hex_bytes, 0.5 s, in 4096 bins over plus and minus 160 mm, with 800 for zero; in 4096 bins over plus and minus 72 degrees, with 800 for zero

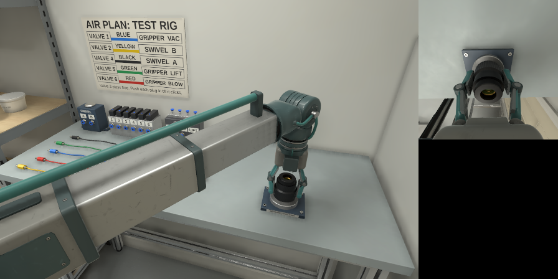R 192 448 526, 0 100 0, 96 0 -27, 56. Camera 494, -1 49 87, 100 2 0

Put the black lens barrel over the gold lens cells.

8008008008007FF95B4C1
